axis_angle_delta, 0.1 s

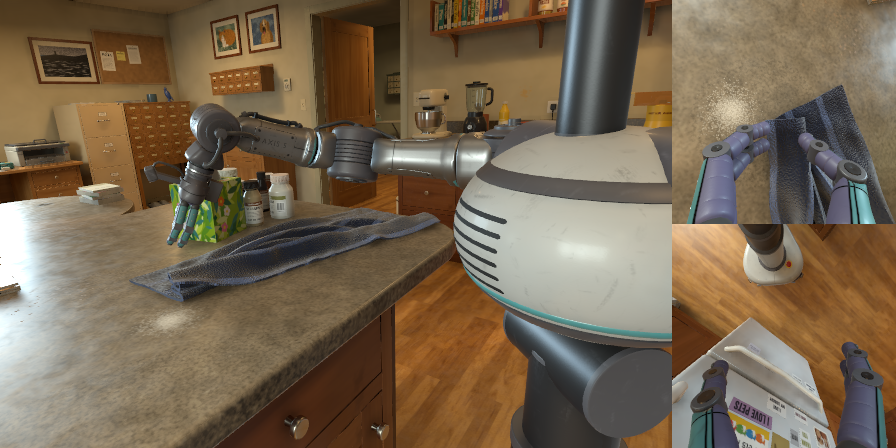R 270 55 1098, 0 0 -100, 0 100 0, 83, tips 0 -50 96, 8 49 97, -8 49 97. L -454 279 1019, -45 1 -89, -26 96 14, 22, tips 0 17 96, 8 -16 96, -8 -16 97. Camera -282 -329 1197, 11 95 -28, 99 -13 -5

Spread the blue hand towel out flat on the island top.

right position: 0.0 0.0 0.0
left position: 0.1 0.0 -0.2; rotation: -0.48 -0.03 -0.88 14.2; thumb: 0.0 -0.1 0.0; index: 0.0 0.0 0.0; middle: 0.0 0.0 0.0
